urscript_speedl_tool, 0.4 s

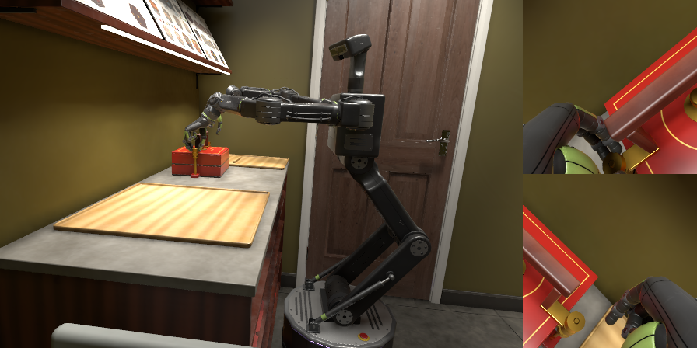R -240 163 1667, 0 100 0, -99 0 -10, 22, tips 15 21 124, 16 73 125, 6 43 74, -10 40 66, -21 39 59. L -269 207 1393, 0 100 0, 99 0 -11, 17, tips 17 -32 124, 24 -63 125, 7 -64 125, -10 -43 56, -22 -42 51. Base. Camera 1196, 1 22 98, 100 -4 0

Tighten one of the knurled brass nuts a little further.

speedl(in_tool([0.000, 0.000, 0.000, 0.00, 0.00, 0.00]), a=5) # right
rq_move(195) # right
set_thumb([0.000, 0.000, 0.000]) # right
set_index([0.000, 0.000, 0.000]) # right
set_middle([0.000, 0.000, 0.000]) # right
set_ring([0.000, 0.000, 0.000]) # right
set_little([0.000, 0.000, 0.000]) # right
speedl(in_tool([-0.001, 0.003, 0.000, 0.00, -0.01, 0.25]), a=5) # left
rq_move(250) # left
set_thumb([-0.004, 0.000, 0.000]) # left
set_index([0.000, 0.000, 0.000]) # left
set_middle([0.000, 0.000, 0.000]) # left
set_ring([0.000, 0.000, 0.000]) # left
set_little([0.000, 0.000, 0.000]) # left
set_base([0.000, 0.000, 0.000])
